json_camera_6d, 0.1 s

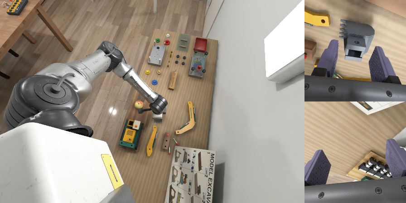R 30 555 564, -1 38 93, 50 80 -32, 94. L 32 79 864, 0 36 93, 8 -93 36, 54. Base. Head 61 69. Camera 937, 0 -36 -93
{"right": {"position": [0.030, 0.555, 0.564], "rotation": [0.863, -0.465, 0.196, 0.504, 0.802, -0.321], "gripper": 0.094}, "left": {"position": [0.032, 0.079, 0.864], "rotation": [-0.997, -0.077, 0.031, 0.083, -0.929, 0.360], "gripper": 0.054}, "base": [0.000, 0.000, 0.000], "head": [1.058, 1.202]}

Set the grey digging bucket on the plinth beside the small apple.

{"right": {"position": [0.030, 0.555, 0.564], "rotation": [0.863, -0.466, 0.195, 0.505, 0.802, -0.320], "gripper": 0.094}, "left": {"position": [0.039, 0.083, 0.878], "rotation": [-0.995, -0.090, 0.035, 0.097, -0.928, 0.359], "gripper": 0.047}, "base": [0.000, 0.000, 0.000], "head": [1.055, 1.201]}
